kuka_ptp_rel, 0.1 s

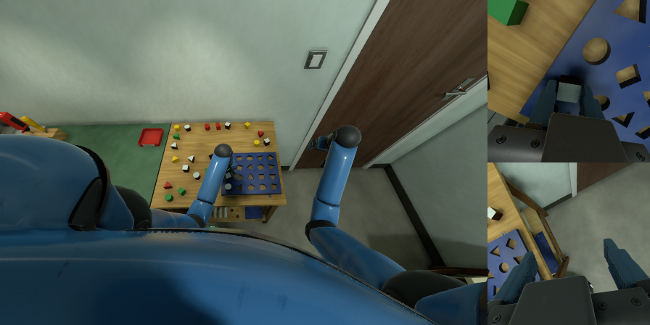R joints 0 17 113 0 -104 0, 586 -214 1030, 43 0 -90, 0 -100 0, 94. L joints -3 1 100 0 -102 44, 441 197 834, -1 0 -100, 66 -75 0, 35. Torso joints 728. Base. Camera 95 17 1636, 48 13 -87, 25 -97 0

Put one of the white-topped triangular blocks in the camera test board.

R: PTP_REL {A1 -0.06, A2 -0.04, A3 0.14, A4 -0.05, A5 -0.07, A6 0.03}
L: PTP_REL {A1 1.57, A2 -1.96, A3 3.46, A4 0.02, A5 -1.45, A6 -1.81}
